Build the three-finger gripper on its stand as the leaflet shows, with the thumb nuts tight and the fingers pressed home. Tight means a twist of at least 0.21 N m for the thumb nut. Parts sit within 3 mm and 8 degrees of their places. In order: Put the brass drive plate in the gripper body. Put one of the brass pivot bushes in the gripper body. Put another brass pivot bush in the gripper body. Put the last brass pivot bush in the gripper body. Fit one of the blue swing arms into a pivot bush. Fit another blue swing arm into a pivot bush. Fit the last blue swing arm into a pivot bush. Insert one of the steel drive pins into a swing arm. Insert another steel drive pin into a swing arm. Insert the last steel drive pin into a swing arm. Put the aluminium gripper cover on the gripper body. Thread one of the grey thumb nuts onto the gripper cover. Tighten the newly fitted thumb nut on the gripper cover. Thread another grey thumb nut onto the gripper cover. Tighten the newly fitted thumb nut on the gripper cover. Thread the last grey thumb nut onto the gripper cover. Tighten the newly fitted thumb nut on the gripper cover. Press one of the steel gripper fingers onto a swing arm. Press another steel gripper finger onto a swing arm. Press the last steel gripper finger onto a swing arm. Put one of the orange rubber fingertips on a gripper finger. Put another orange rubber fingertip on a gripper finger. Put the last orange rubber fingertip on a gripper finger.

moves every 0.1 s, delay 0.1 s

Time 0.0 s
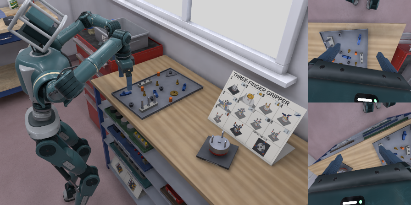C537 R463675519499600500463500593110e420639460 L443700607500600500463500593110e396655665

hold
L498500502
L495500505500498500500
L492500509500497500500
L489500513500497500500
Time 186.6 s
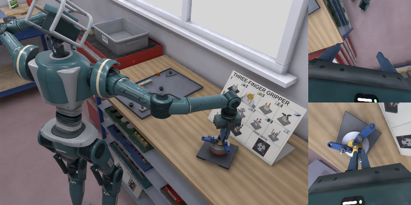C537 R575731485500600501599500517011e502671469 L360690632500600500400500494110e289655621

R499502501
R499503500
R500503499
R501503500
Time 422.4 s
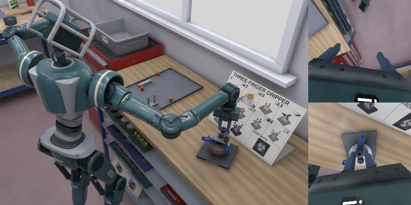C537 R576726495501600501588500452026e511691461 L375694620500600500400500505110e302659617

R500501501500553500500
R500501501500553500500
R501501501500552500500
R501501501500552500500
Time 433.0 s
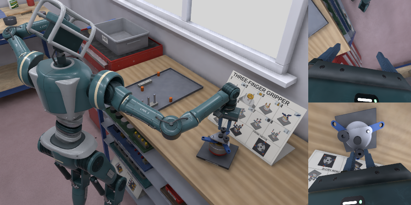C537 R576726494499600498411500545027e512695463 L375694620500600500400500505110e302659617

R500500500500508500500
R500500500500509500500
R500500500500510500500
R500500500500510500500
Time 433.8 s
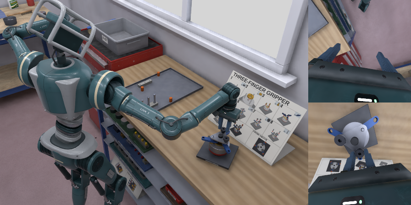C537 R576726494499600499425500566027e512695463 L375694620500600500400500505110e302659617

R500500500500509500500
R500500500500505500500
R500500500500502500500
hold
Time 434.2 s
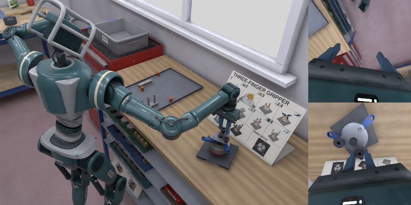C537 R576726494499600499432500573027e512696463 L375694620500600500400500505110e302659617

hold
R500500500500500500514
R500500500500500500508
hold
hold
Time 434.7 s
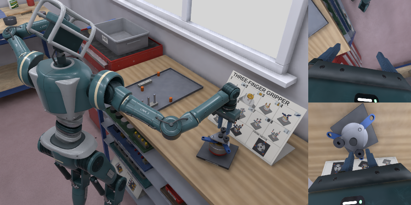C537 R576726494499600499432500573035e512696463 L375694620500600500400500505110e302659617

R500500500500495500500
R500500500500485500500
R500500500500472500500
R500500500500460500500
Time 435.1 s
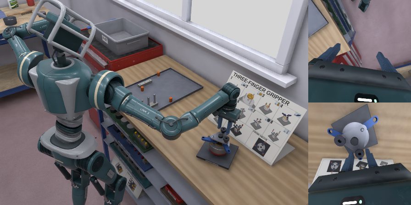C537 R576726494499600499421500561035e512696463 L375694620500600500400500505110e302659617

R500500500500454500500
R500500500500452500500
R500500500500452500500
R500500500500452500500
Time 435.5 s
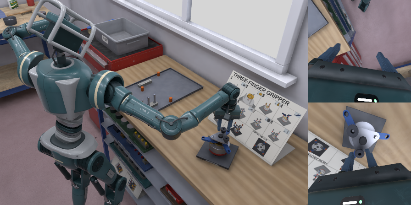C537 R576726494500600498400500495035e512695463 L375694620500600500400500505110e302659617

R500500500500458500500
R500500500500467500500
R500500500500479500500
hold
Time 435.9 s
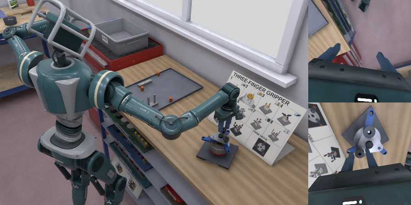C537 R576726494501600498419500442035e512694462 L375694620500600500400500505110e302659617

hold
R500501500500500500500
R500501500500500500465
hold
hold
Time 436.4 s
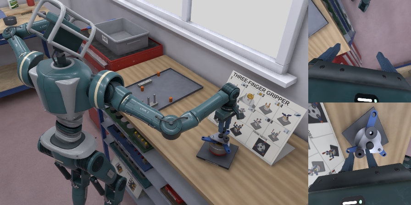C537 R576727494501600498421500439035e512694462 L375694620500600500400500505110e302659617

hold
hold
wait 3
R500500500500504500500
R500499500500508500500
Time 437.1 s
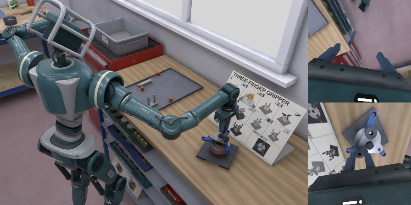C537 R576727494501600498421500439026e512694462 L375694620500600500400500505110e302659617

R500500500500509500500
R500500501500509500500
R500500501500508500500
R500500500500505500500
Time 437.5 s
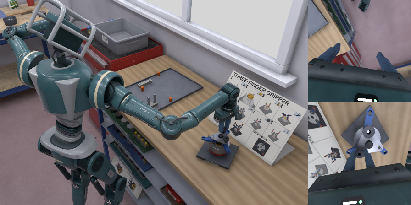C537 R576727494501600498415500448026e512694462 L375694620500600500400500505110e302659617

R500500500500504500500
R500500500500504500500
R500500500500504500500
R500500500500504500500
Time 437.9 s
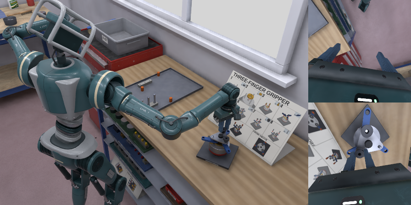C537 R576727494501600498412500453026e512694462 L375694620500600500400500505110e302659617

R500500500500504500500
R500500500500504500500
R500500500500504500500
R500500500500504500500
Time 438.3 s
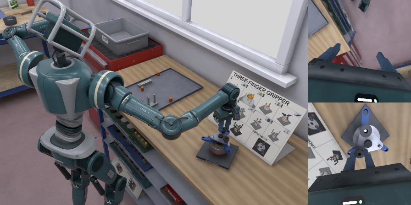C537 R576727494500600498410500457026e512694462 L375694620500600500400500505110e302659617

R500500500500504500500
R500500500500505500500
R500500500500507500500
R500500500500509500500e500497498
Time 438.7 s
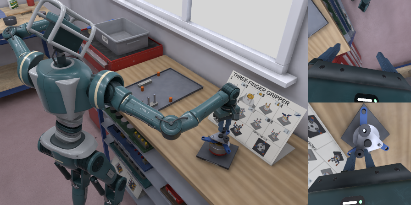C537 R576727494500600498407500462026e512694462 L375694620500600500400500505110e302659617

R500500500500510500500
R500500500500510500500
R500500500500510500500
R500500500500498500500
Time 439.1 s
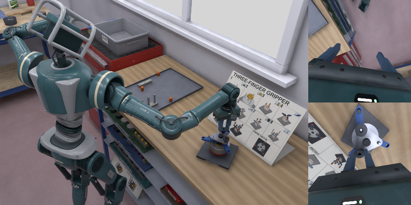C537 R576727494500600498404500473026e512694462 L375694620500600500400500505110e302659617

hold
hold
hold
hold
R500500500500503500500
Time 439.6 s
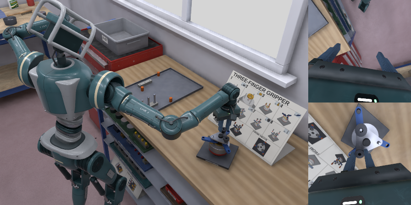C537 R576727494500600498404500473026e512694462 L375694620500600500400500505110e303659617

R500500500500507500500
R500500500500509500500
R500500500500510500500
R500500500500511500500
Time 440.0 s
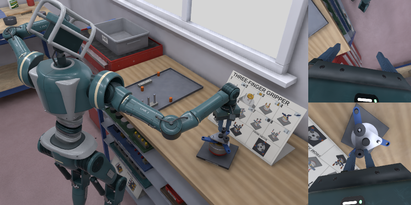C537 R576727494500600498402500480026e512694462 L375694620500600500400500505110e302659617

R500500500500510500500
R500500500500506500500
R500500500500503500500
hold
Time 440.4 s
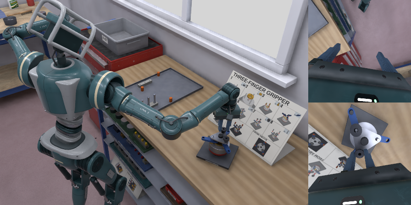C537 R576727494500600498400500492026e512694462 L375694620500600500400500505110e302659617

hold
R500500500500501500515
R500500500500501500512
hold
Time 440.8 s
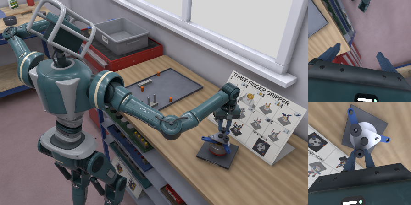C537 R576727494500600498400500492031e512694462 L375694620500600500400500505110e302659617

hold
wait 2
R500498500
R500495500
R500490500
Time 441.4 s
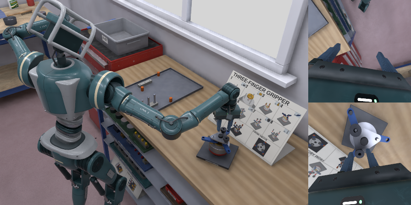C537 R576726494500600498400500493038e512694462 L375694620500600500400500505110e302659617

R500486500
R499482501
R497479503
R491480507
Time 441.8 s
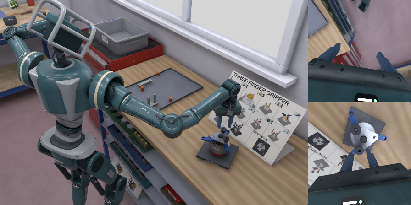C537 R576720494500600498400500493038e513692463 L375694620500600500400500505110e302659617

R484483512e499495496
R480490515500498500500e497494493
R478496516500495500500
R477500517500489501500e496500494
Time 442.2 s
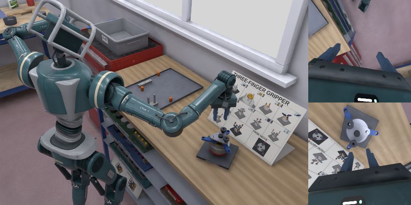C537 R570713499500600498400500492038e512690462 L375693620500600500400500505110e303659617

R477502517500484501500
R478503517500482501500
R478503517501482500500
R478502517501482500500
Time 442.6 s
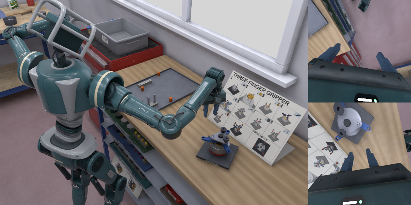C537 R560714507500600498404500471038e511691460 L375694620500600500400500505110e302659617

R477502516500482501505
R476502516500482501500
R477503516500482500500
R477503517500482501497e500497499
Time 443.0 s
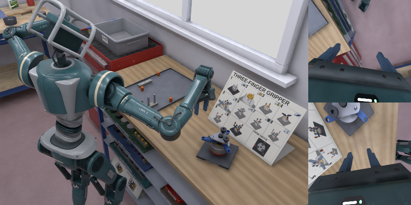C537 R550715514501600498416500445043e510692459 L375694620500600500400500505110e302659617

R476502517500482501500
R477502517500482500500
R478503518501482500500
R477503518501482501500
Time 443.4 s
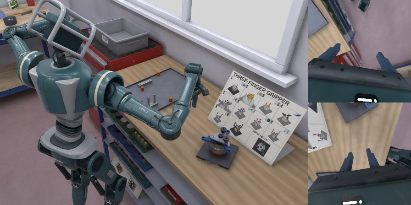C537 R541716521501600498432499426040e511691459 L375694620500600500400500505110e302659617

R477502517500482501500
R477502517500482500500
R477502517500482500500
R478503517500482501500
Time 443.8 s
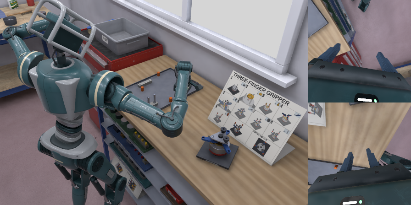C537 R529717530502600498459499409040e513689462 L375694620500600500400500505110e302659617

R478503517500482501500
R477502517501482500500
R477501516501482500500
R478501516500482501500
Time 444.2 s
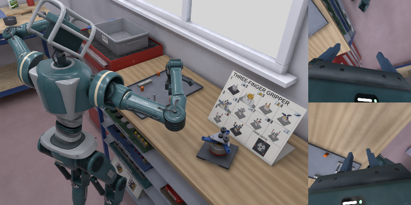C537 R519718538502600499486499401040e516683466 L375694620500600500400500505110e302659617

R478502517500482501500
R478503517501482500500
R477503516501482500500
R477502517500482501500e507483520
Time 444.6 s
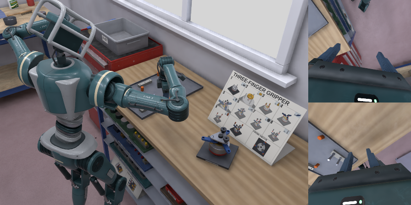C537 R509719545502600499514499401040e519676472 L375694620500600500400500505110e302659617

R477502517500482501500
R477502517500482500500
R477503517501483500500
R477504518501483501500
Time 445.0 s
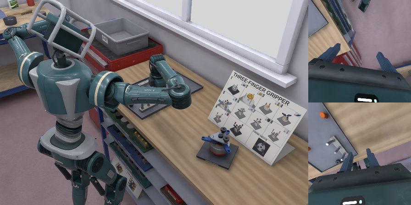C537 R500720552501600500538499407040e522667482 L375694620500600500400500505110e303660617

R477503517500482501500
R478502517500482500500
R478502517500482500500
R477503516500482501500e494476531
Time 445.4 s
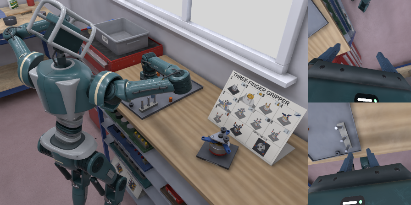C537 R489722561501600500564499423040e522658495 L375694620500600500400500505110e303660617

R477503517501482501500
R477502517501482500500
R478503517500482500500
R478503517500482501500
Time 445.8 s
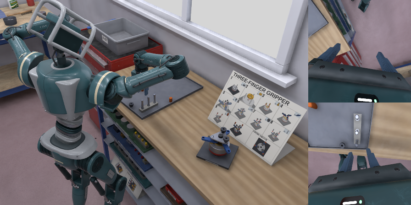C537 R480723568501600500581499441040e520649509 L375694620500600500400500505110e303659617

R478504516501482501500
R478507516501482500500
R479510516500482500500
R482517513500484500500
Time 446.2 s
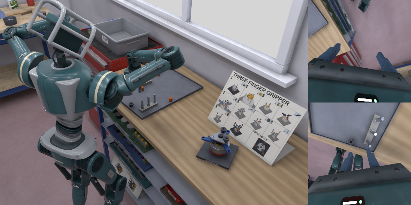C537 R469725576501600501595500470040e516646523 L375694620500600500400500505110e303659617

R486522510501486501500e495511524
R491525506501492501500
R495526504
R497525502500500500500
